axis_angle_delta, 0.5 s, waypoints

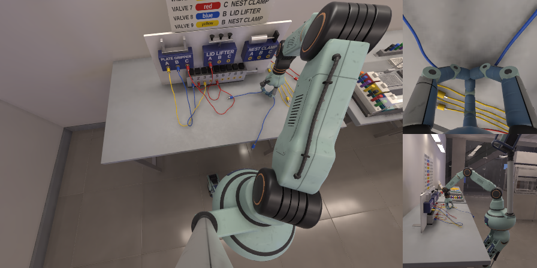R 466 -272 13, -19 -7 -98, 97 -17 -17, 0, tips 0 -6 133, 7 3 133, -8 5 133. Base. Head -9 68. Camera 28 201 661, 37 -6 -93, -16 -99 0

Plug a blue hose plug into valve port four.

position: 0.1 0.0 -0.5; gripper: 4.9; thumb: 0.0 -2.6 -0.1; index: 2.1 1.3 0.0; middle: -2.1 1.2 -0.1
base: 0.0 0.0 0.0
head: 0.7 -0.3
